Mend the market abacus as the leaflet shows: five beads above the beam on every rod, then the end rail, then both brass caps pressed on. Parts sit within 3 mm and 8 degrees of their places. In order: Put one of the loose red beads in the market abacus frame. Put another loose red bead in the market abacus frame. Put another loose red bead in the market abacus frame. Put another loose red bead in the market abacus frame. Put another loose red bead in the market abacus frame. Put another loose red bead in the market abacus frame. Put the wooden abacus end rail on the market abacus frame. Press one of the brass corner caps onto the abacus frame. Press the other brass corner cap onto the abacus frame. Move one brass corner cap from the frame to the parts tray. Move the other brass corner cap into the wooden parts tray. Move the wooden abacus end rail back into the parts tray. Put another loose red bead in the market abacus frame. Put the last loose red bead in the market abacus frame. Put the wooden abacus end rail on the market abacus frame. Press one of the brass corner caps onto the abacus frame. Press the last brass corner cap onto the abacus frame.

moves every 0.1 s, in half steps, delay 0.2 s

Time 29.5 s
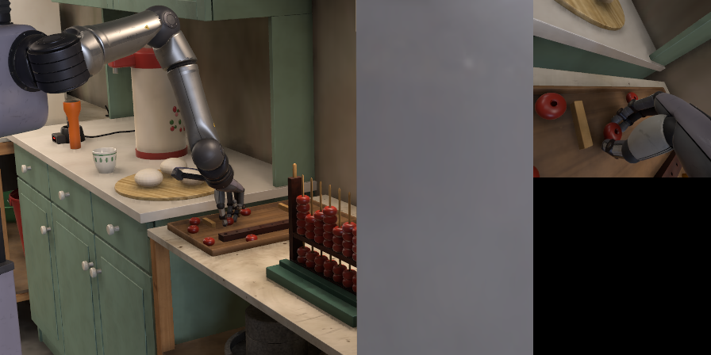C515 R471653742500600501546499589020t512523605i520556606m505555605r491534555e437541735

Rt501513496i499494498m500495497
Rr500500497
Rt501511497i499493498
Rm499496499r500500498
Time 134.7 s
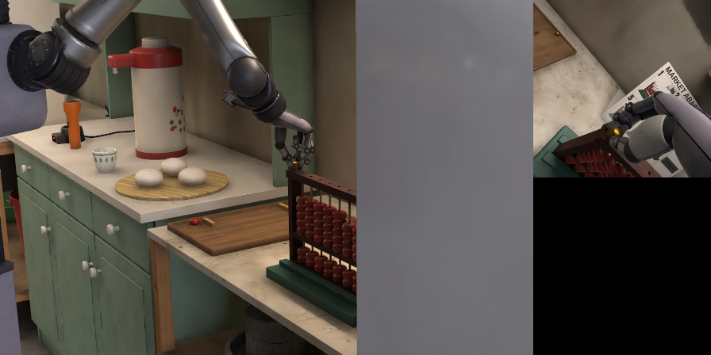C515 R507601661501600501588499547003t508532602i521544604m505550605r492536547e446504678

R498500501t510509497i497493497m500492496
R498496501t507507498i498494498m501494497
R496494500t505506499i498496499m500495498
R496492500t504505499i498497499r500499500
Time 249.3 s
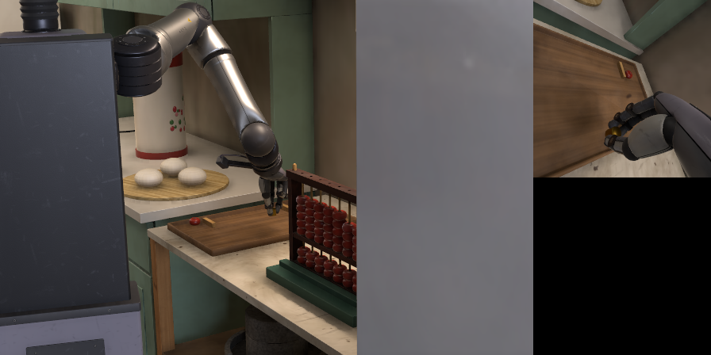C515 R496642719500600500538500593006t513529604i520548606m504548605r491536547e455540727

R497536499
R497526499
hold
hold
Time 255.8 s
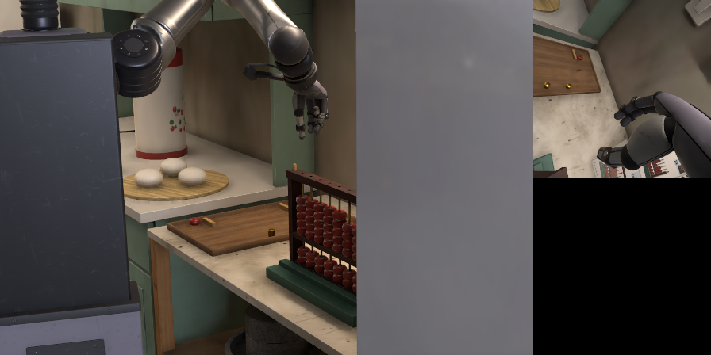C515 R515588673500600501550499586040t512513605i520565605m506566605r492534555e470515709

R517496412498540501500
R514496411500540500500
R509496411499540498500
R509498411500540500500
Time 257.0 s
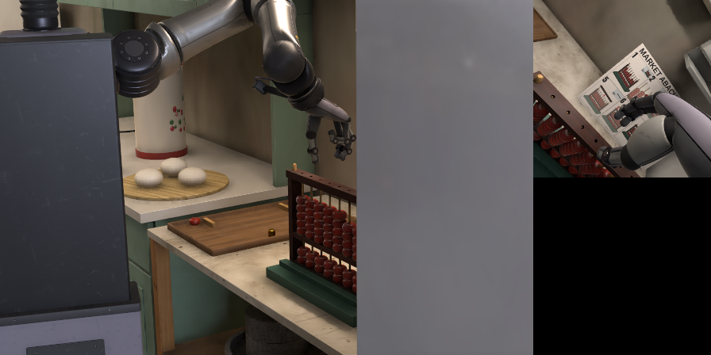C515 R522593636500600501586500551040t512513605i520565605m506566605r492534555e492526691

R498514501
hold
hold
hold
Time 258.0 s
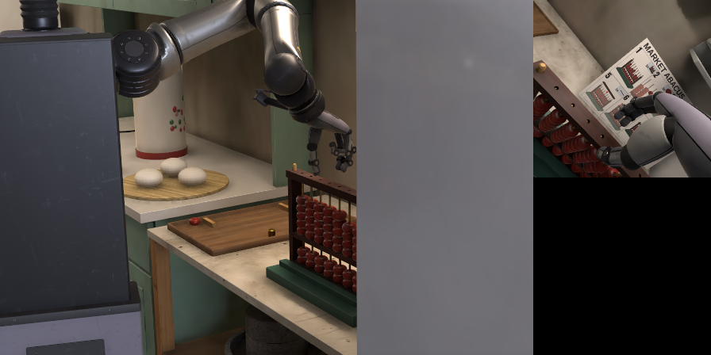C515 R522597636500600501586500551040t512513605i520565605m506566605r492534555e493528689

R498526501
R498526501
R498524501
R498518501
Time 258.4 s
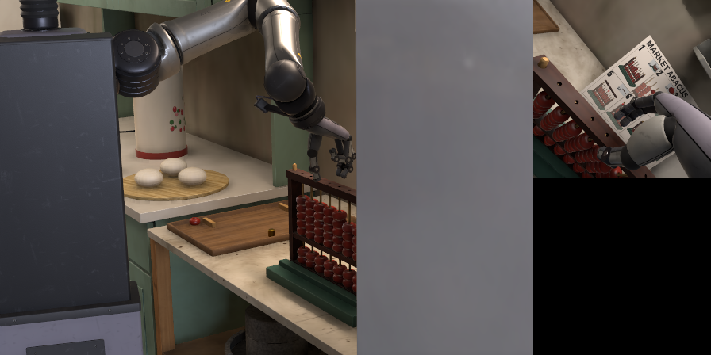C515 R522601635500600501586500551040t512513605i520565605m506566605r492534555e494529688

R496512502
R496506502
hold
hold
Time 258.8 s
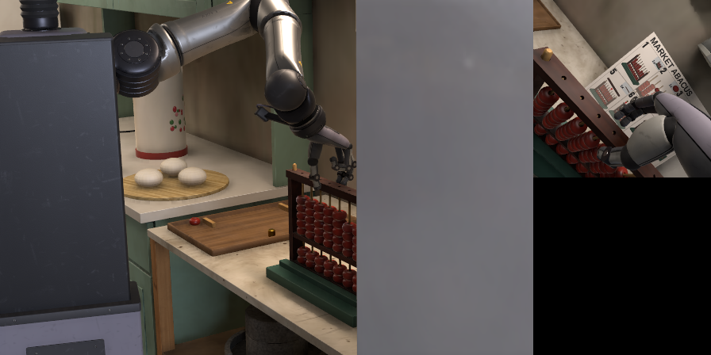C515 R522604635500600501586500551040t512513605i520565605m506566605r492534555e495530688

hold
Rt500505500i500496500m500496500
Rt500506500i500495500m500495500
Ri500495500m500495500
Rt500505500i500495500m500495500
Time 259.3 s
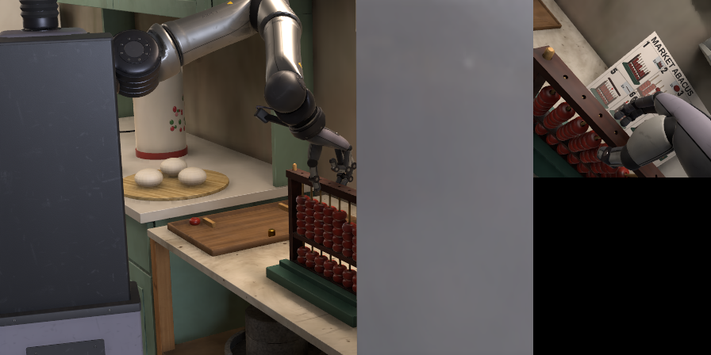C515 R522604636500600501586500551038t512514605i520565605m506565605r492534555e495530687

Rt500505500i500495500m500495500
Ri500495500m500495500
Rt500505500i500495500m500495500
Rt500505500i499500500m500499500
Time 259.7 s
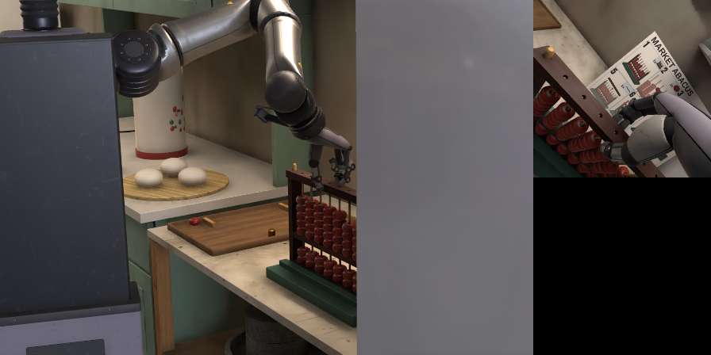C515 R522604636500600501586500551025t513520605i520558605m506558605r492534555e495530687

Rt500503499i499498499m500498499
Rt501509497i499495498m499495498r500500499
Rt501515495i499491498m499492497r500500497
Rt502516495i499491498m499491497
R498498501t501516495i499491498
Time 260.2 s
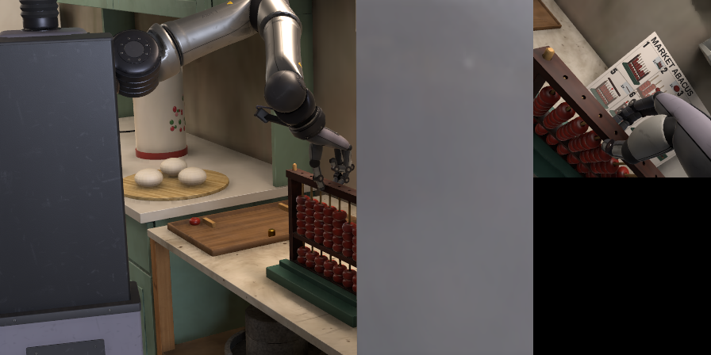C515 R522604636500600501586500551020t513523605i520556605m505556605r492534555e495530688

Rm500491497r500500498
Rr500500498
Rr500500498
Rr500500498
R496496502
R496492502r500500498
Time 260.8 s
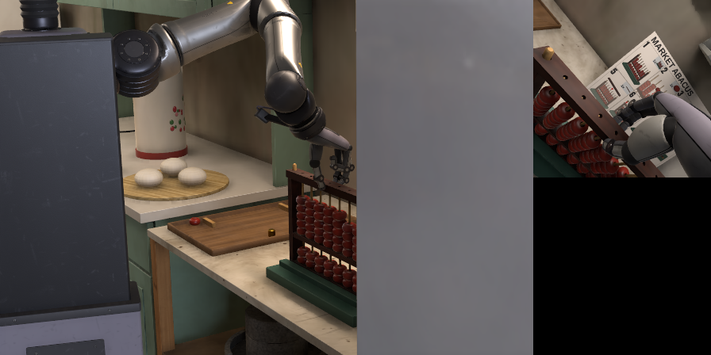C515 R522604636500600501586500551019t512524604i520555605m505555605r492534550e495530687

R497490499
R497488499
R497488499r499501499
R497486499
R497486499
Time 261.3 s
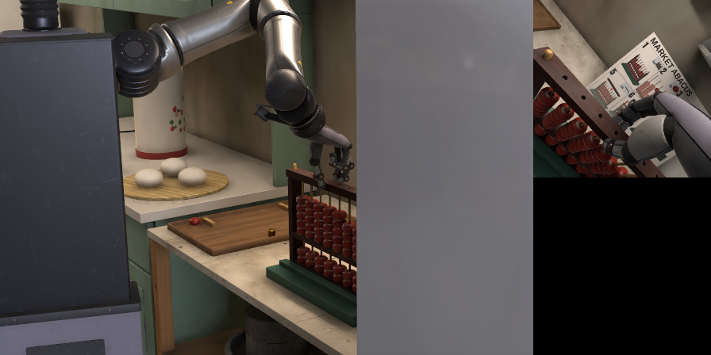C515 R522604636500600501586500551019t512524604i520555605m505555605r492534548e495530688

R497488499
R499490498r500501499e496490500
R499492498
hold
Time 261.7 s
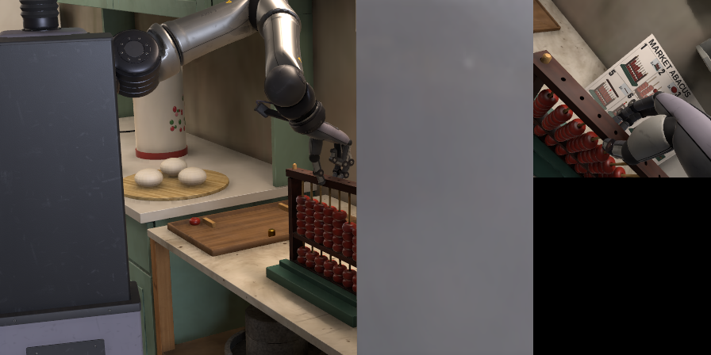C515 R522602636500600501586500551019t513524604i520555605m505555605r491535548e494529688

hold
hold
hold
Rt502525490i498486495m499487494r500500501
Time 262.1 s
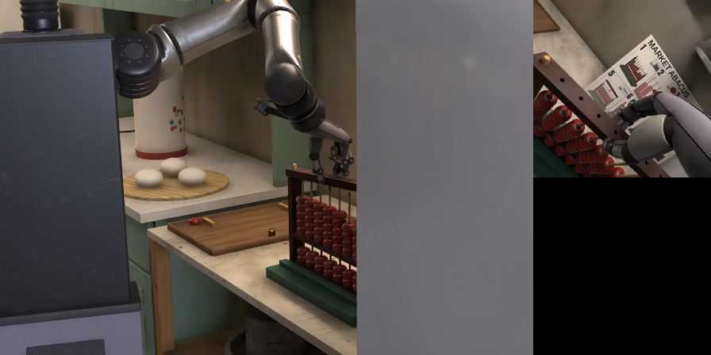C515 R522601636500600501586500551019t513524604i520555605m505555605r491536547e494528688

Rt503535483i497481493m499482491
Rt503535482i497481492
Rt503535482i498480492m499481491
Rr500500499
hold
R500498500503500501500
R499498498505500502500
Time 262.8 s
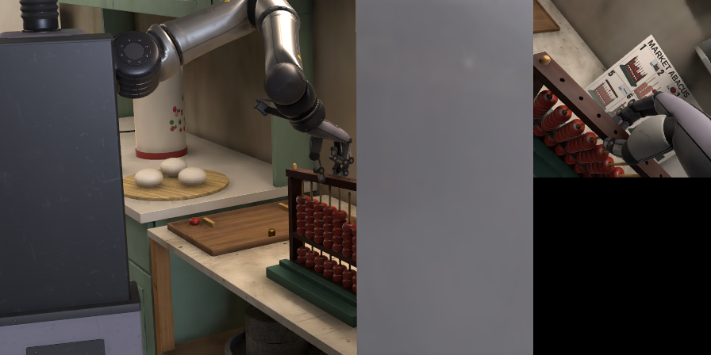C515 R522601636500600501586500551017t513525604i521555605m506555605r491536547e494528688

R499498498506500503500
R499498498507500505500
R497498499507500505500
R497498499507500505500
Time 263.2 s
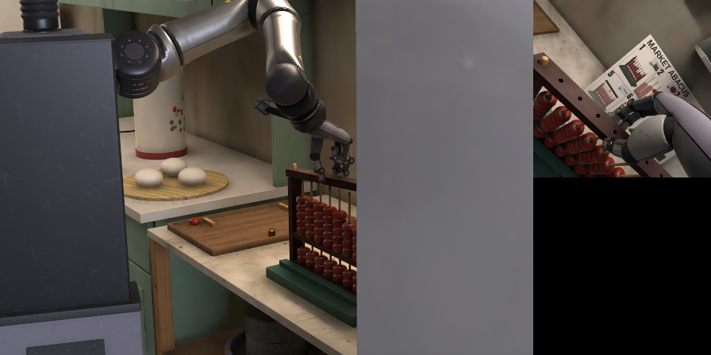C515 R522601636499600503586500550017t513524604i522554605m506555605r491536547e494529687

R499498498506500503500
hold
R497498499503498501500
R497498499
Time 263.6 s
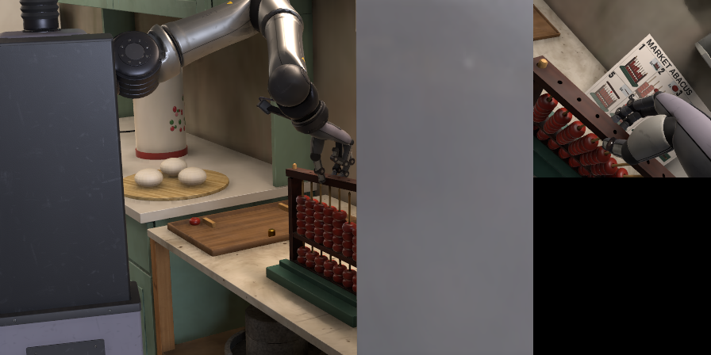C515 R522601636496600506586500550017t513524604i522554605m506555605r491536547e495530686

hold
hold
Rt503533484i495482493m499484492
R497500499499500498500t502527489i496486495m499487495
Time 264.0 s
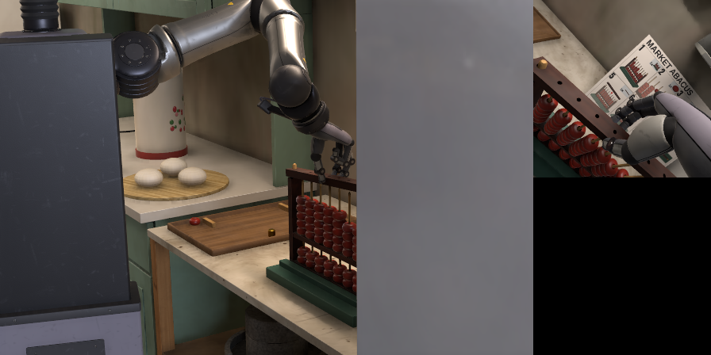C515 R522601636496600507586500551017t513524604i522554605m506555605r491536547e496530686

R497502499t501523492i496488496m499489496
R497504499496500497500t500519494i498489497m499491497
R497506499495500498500t500517494i498490497
R497506499494500497500t500516495i499491497m499492497
R497506499494500497500t500515495m499493497
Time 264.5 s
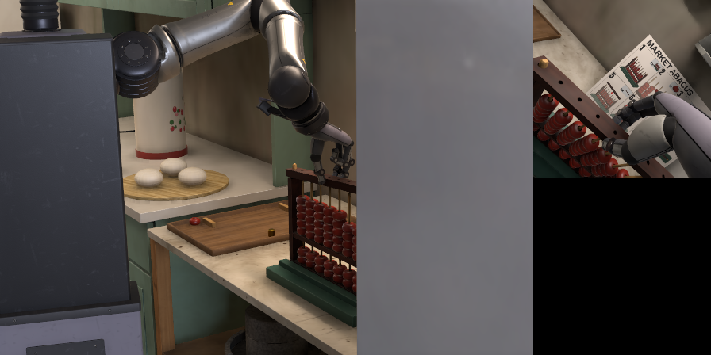C515 R522602636496600507586500551018t513524605i520555605m506555605r491536547e496530686

R497506499494500497500t500513496i499492498
R497506499494500497500
R498506501t500512497i499493498m500493498
R497506499495500496500m500494498
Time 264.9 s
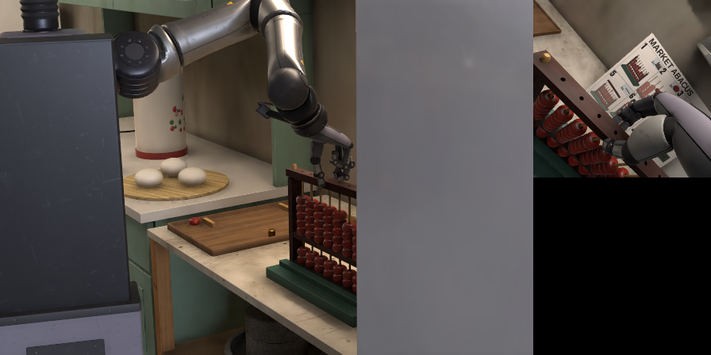C515 R522603636498600503586500551019t513524604i520555605m505555605r491536547e495530686

hold
hold
Rt500512497
R497500499
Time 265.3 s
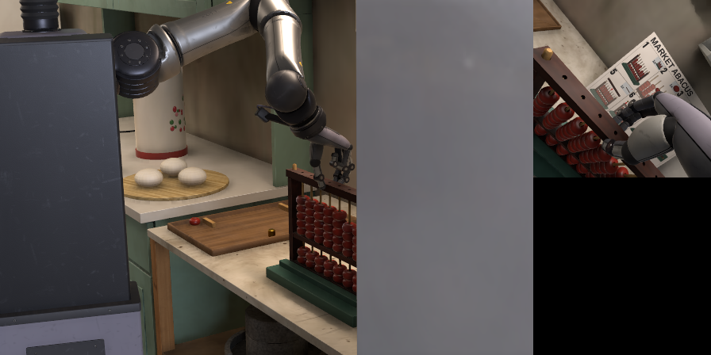C515 R522604636500600501586500551019t512523604i520555605m505555605r491536547e495529687

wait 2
Rt501521493i499489497m500489496r500500501
R498500501t503534484i498482493m499483492
Rt504539479i497479491m499480490
hold
R496498502
Rr500500499
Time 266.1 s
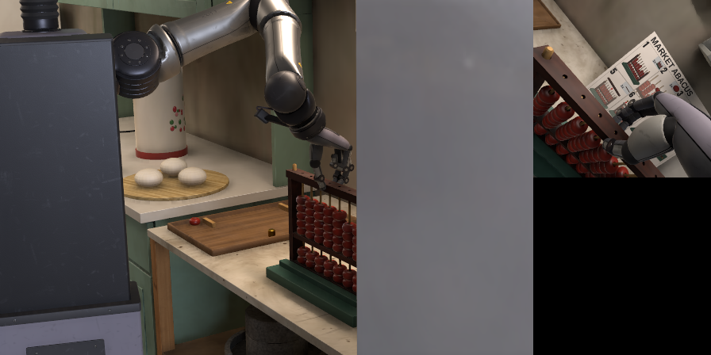C515 R522604635500600501586500551017t513524604i520555605m508555605r491536547e495529687

R496496502498500501500
hold
R499494503
R498492501500500500500
R498492501
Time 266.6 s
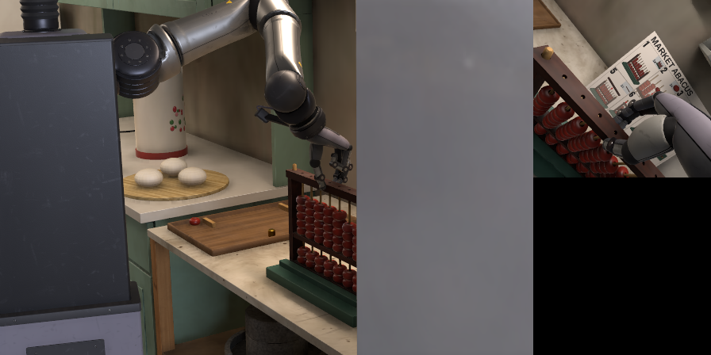C515 R522604636500600500586500551017t513524604i520554605m509554605r491536547e494529687

R498492501
R498492501
hold
Rt505538479i497479492m495480490
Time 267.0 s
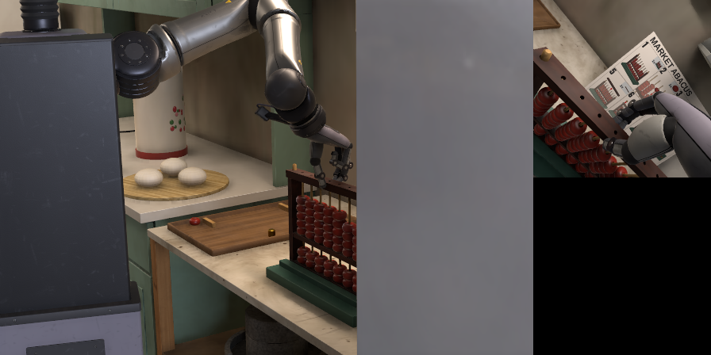C515 R522603636500600500586500550017t512524604i520554605m509554605r491536547e494529688

hold
hold
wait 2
R498498501503500501500
hold
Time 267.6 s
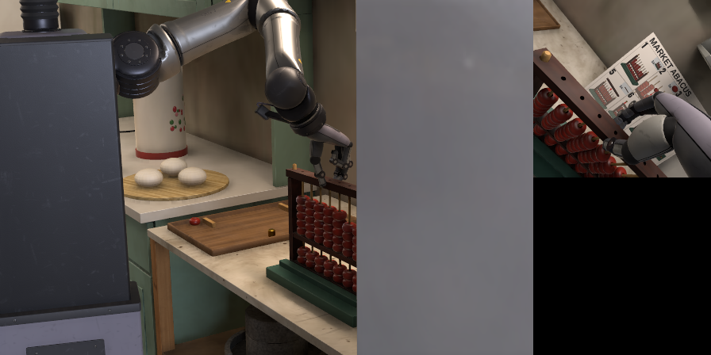C515 R522603636500600500586500551017t512524604i518554605m509554605r491536547e494529688

hold
R500498500503500501500
Rt506539479m496479489
R500498500503500501500
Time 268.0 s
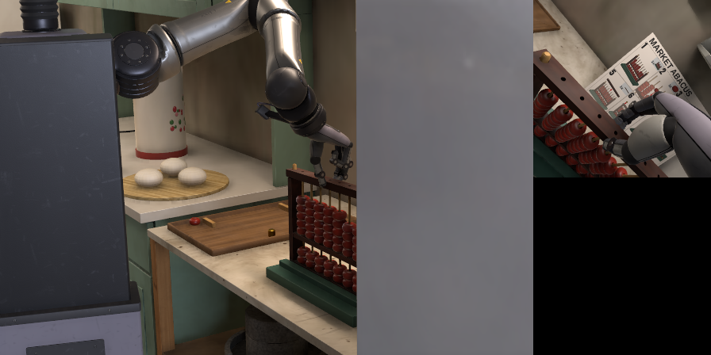C515 R522603636499600501586500550017t512524604i518554605m509554605r491536547e494529687

hold
R501498497501502502500i500479491m501481490
hold
hold
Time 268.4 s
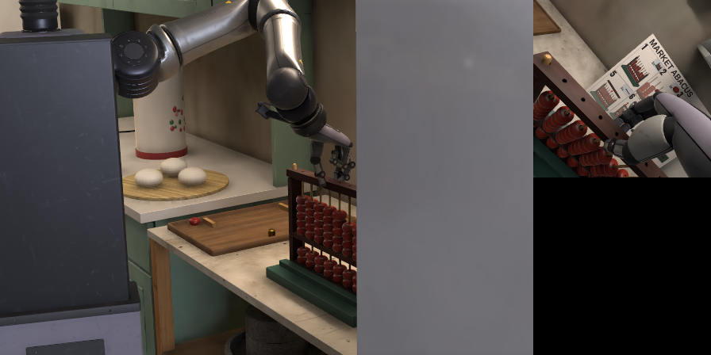C515 R522603636499600503586500551017t511524604i516554605m502554605r491536547e495529687

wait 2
R499500498t506533484i502482493m500484492
Rt505527489i502485495m500487494
R497502499t504523491i502488496m499489495
R496504500t502520493i500492497m499490496
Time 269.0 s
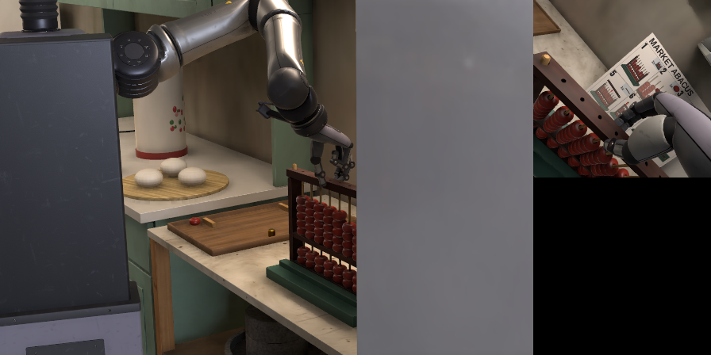C515 R522603636498600503586500550017t511524604i517554605m505554605r491536547e495529687

Rt501518494i500493498m499491497
Rt501517495i499494498m500492497
Rt501515496
Rm499493497
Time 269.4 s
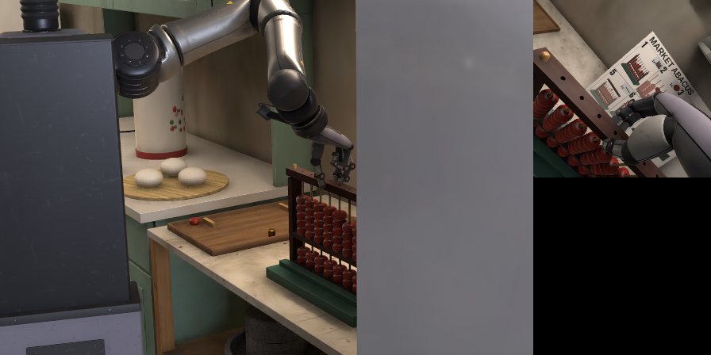C515 R522604636498600503587500550018t513523604i521554605m505555605r491536547e495530687

Rt501514496i499494499
hold
R498498501t501510497i499496499m500495498
Rt500503499i500498499m500498499
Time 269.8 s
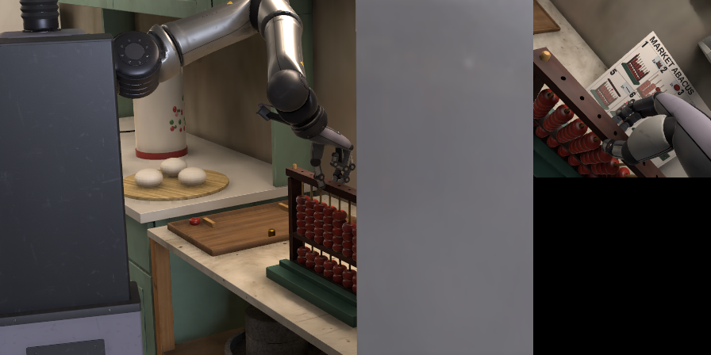C515 R522604636498600503587500550019t512523605i521555605m504555605r491536547e495530687

Rt500499500i500500499m500501500
Rt500498500i500502500m500502500
Rt500497500i500504500m500503500
Rt500496500i500505500m500504500
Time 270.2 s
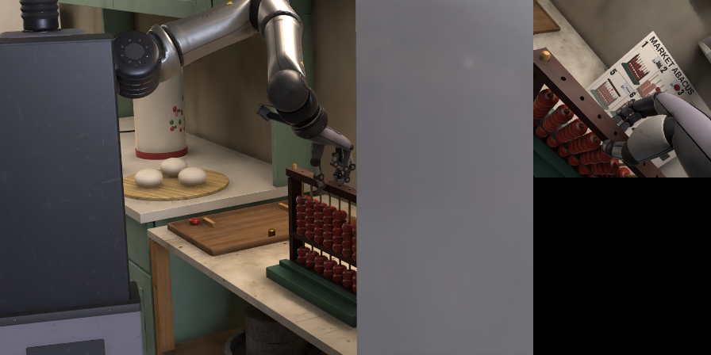C515 R522604636498600503587500550021t512522605i521555605m504555605r491536547e495530687

Rt500492500i500509500m500509500r500499504
Rm501508500r500498505
Ri499505500m501505500r500498506
Rt501498500r500499505
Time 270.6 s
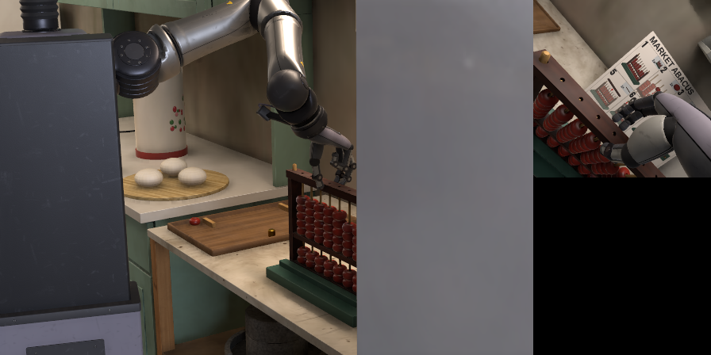C515 R522604636498600503587500550031t512517605i521561605m504560606r491536547e495530687

Rr500500504
hold
R496498502
R494498506t500501500
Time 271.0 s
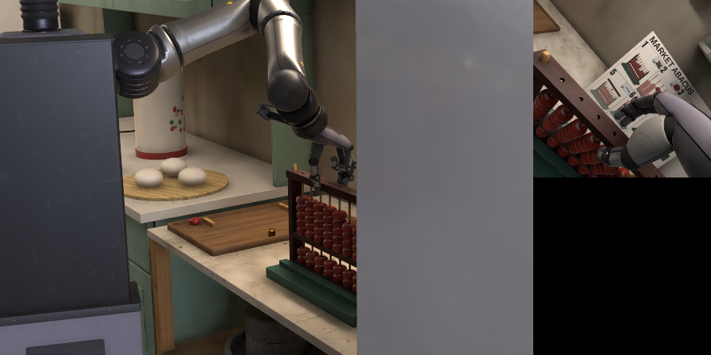C515 R522604636498600503587500550040t513513605i520566605m505565606r491534554e495530687

R492498511
R487500518
R482500525
R478498535
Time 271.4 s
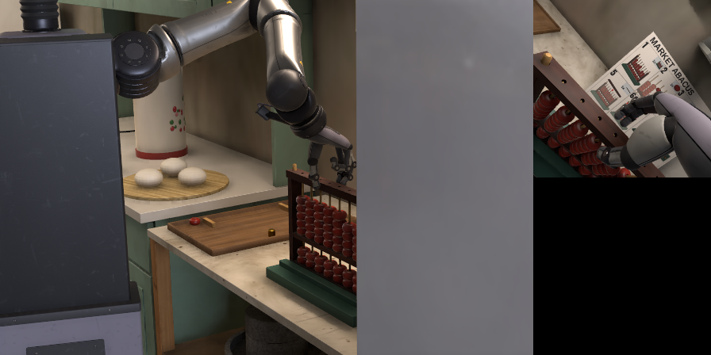C515 R522604636498600503587500550040t513513605i520566605m505565606r491534555e495529687

R474498541
R472500549
R467500554
R465500557500498500500
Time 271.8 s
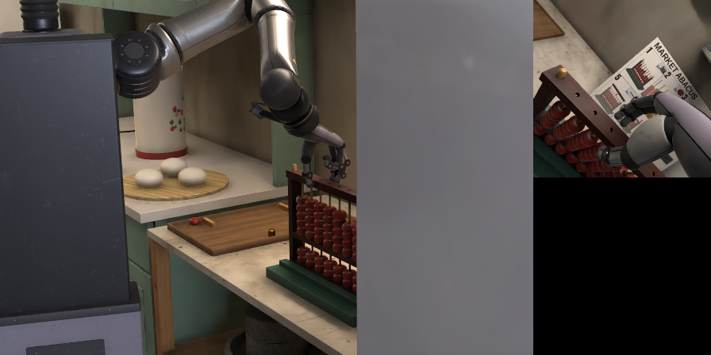C515 R519604642498600503587500550040t513513605i520566605m505565606r491534555e492526690

R463500558
R466500556
R469500553e462466527
R474498545
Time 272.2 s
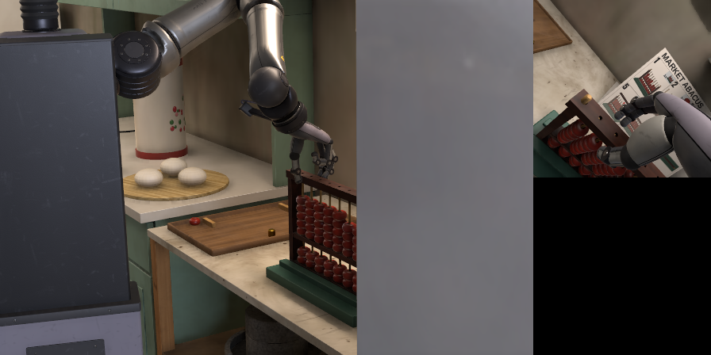C515 R514604650498600503586500550040t513513605i520566605m505565606r491534555e487521695

R478498539
R482498530
R484498522
hold
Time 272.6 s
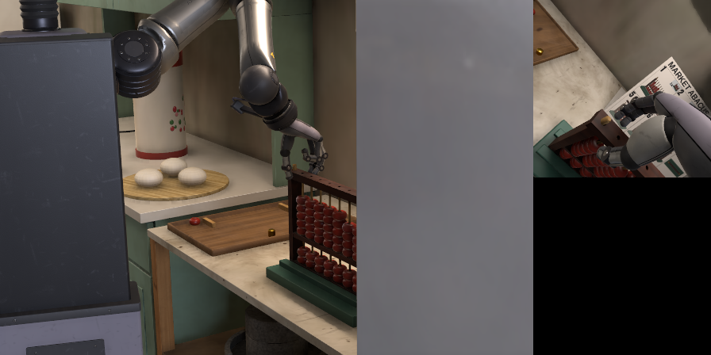C515 R510604657498600503586500551040t513513605i520566605m505565606r491534555e481516699

hold
hold
hold
R496500502
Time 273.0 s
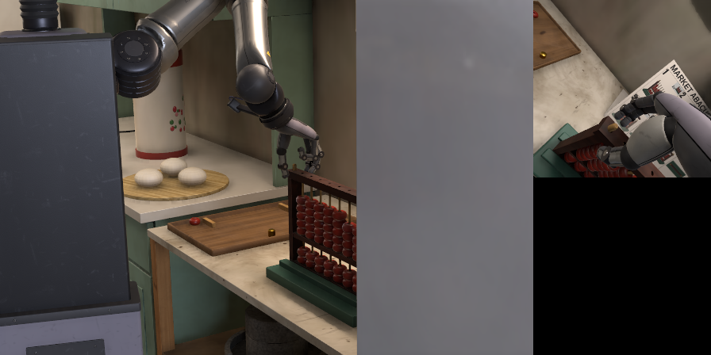C515 R509604659498600503586500551040t513513605i520566605m505565606r491534555e479515701

R496502505
hold
R496502505
hold
hold
